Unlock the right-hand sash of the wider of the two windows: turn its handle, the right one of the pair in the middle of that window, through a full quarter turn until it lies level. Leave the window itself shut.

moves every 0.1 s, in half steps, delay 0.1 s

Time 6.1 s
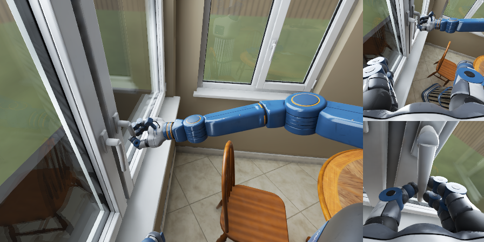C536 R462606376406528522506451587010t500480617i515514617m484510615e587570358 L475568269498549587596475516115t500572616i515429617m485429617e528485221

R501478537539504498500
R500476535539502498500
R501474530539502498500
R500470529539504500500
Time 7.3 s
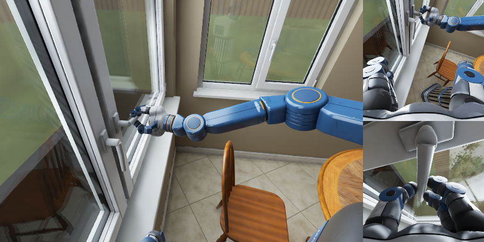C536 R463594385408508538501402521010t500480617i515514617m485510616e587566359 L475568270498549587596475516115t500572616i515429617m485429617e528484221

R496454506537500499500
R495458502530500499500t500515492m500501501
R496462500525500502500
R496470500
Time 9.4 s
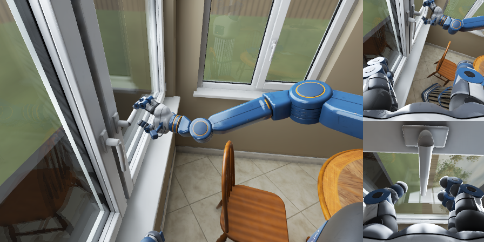C536 R473591381408500539504400508071t500451616i516545618m485546617e593563364 L475568270498549587596475516115t500572616i515429617m485429617e528484221

R568498485471500513500t500480499i500520499m500519500
R568498491467500515500t500481500i500520500m500520500
R563498498467500515500t500486500i500517500m500517500
R554500502467500515500
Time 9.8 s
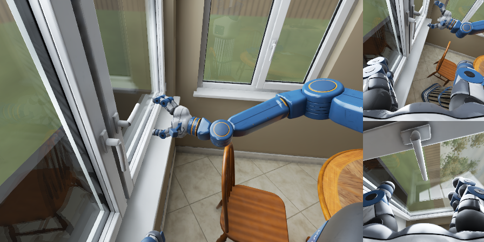C536 R486591380408500539512405529112t500432616i516566618m485566618e608565371 L475568270498549587596475516115t500572616i515429617m485429617e528484221

R538498502473500512500t500496499
R525498502482500508500
R512498501492500506500m500499500
hold
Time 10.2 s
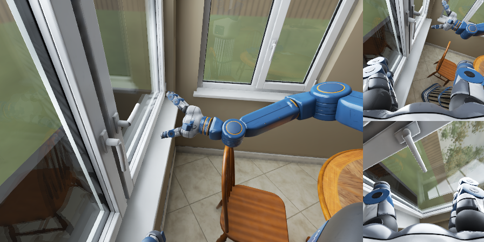C536 R492591381408500539519412543115t500428616i516571618m485571618e615568373 L475568270498549587596475516115t500572616i515429617m485429617e528484221

R500500500500500500500
hold
hold
hold
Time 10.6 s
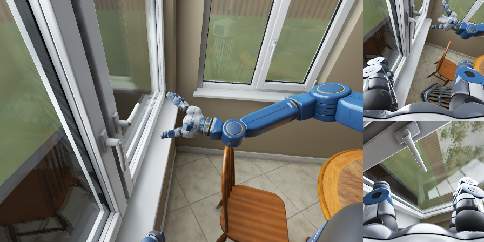C536 R492591381408500539519412543115t500428615i516571618m485570618e615568373 L475568270498549587596475516115t500572616i515429617m485429617e528484221

hold
hold
hold
hold
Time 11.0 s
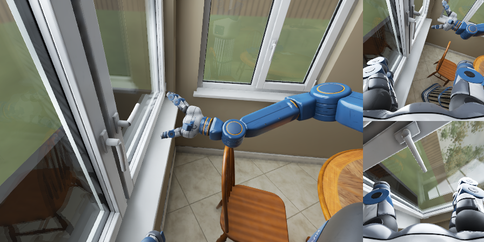C536 R492591381408500539519412543115t500428615i516571618m485570617e615568373 L475568270498549587596475516115t500572616i515429617m485429617e528484221

done
